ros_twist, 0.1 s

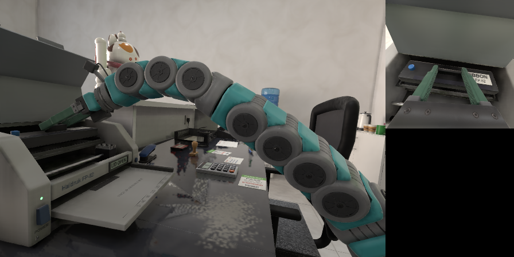R 875 38 934, 86 16 -49, 18 -98 0, 59. Camera 398 426 997, 30 -95 -10, -95 -30 6

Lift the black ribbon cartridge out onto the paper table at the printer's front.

twist: {linear: {x: -0.053, y: -0.003, z: 0.035}, angular: {x: 0.00, y: 0.00, z: 0.00}}
gripper: {position: 0.049}
